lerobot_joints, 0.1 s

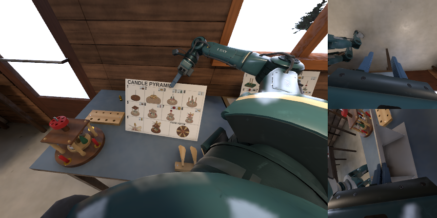R joints 94 82 -90 86 -50 84 -29, 435 -401 257, 11 65 -75, 56 -67 -50, 3. L joints 104 93 -84 110 97 -109 -45, 327 469 285, 0 -1 -100, 89 45 0, 51. Torso joints 396. Base. Head -40 43. Camera 92 -53 548, 55 -47 -69, -65 -76 0
{"right_j1.pos": 93.7, "right_j2.pos": 82.1, "right_j3.pos": -90.1, "right_j4.pos": 85.5, "right_j5.pos": -49.7, "right_j6.pos": 84.3, "right_j7.pos": -29.0, "right_grip.pos": 3, "left_j1.pos": 103.5, "left_j2.pos": 93.2, "left_j3.pos": -83.6, "left_j4.pos": 110.3, "left_j5.pos": 96.8, "left_j6.pos": -108.9, "left_j7.pos": -44.8, "left_grip.pos": 46, "t1.pos": 395.8, "forward.pos": 0.0, "left.pos": 0.0, "turn_left.pos": 0.0, "pan.pos": -40.2, "tilt.pos": 43.4}

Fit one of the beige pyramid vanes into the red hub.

{"right_j1.pos": 93.2, "right_j2.pos": 84.4, "right_j3.pos": -89.3, "right_j4.pos": 82.4, "right_j5.pos": -49.3, "right_j6.pos": 88.0, "right_j7.pos": -32.9, "right_grip.pos": 0, "left_j1.pos": 103.5, "left_j2.pos": 93.2, "left_j3.pos": -83.6, "left_j4.pos": 110.3, "left_j5.pos": 96.8, "left_j6.pos": -108.9, "left_j7.pos": -44.8, "left_grip.pos": 46, "t1.pos": 395.9, "forward.pos": 0.2, "left.pos": 0.1, "turn_left.pos": 0.0, "pan.pos": -40.1, "tilt.pos": 43.4}
